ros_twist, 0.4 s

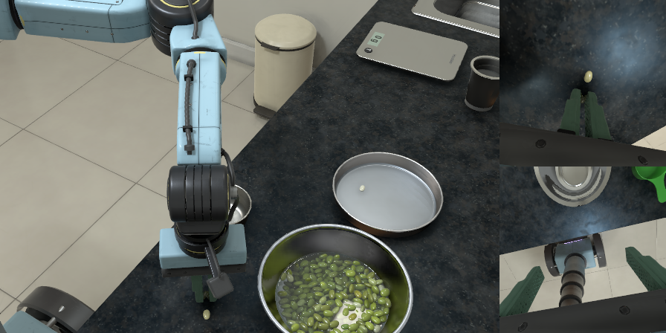R 399 -159 1150, 0 0 -100, 0 -100 0, 110. L 484 171 880, 0 0 -100, -81 -59 0, 8. Camera 776 -208 1595, -36 62 -70, 86 51 1

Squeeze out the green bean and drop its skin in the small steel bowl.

right_twist: {linear: {x: 0.000, y: 0.000, z: 0.000}, angular: {x: 0.00, y: 0.00, z: 0.00}}
right_gripper: {position: 0.110}
left_twist: {linear: {x: -0.032, y: 0.081, z: 0.107}, angular: {x: 0.00, y: 0.00, z: 0.00}}
left_gripper: {position: 0.007}
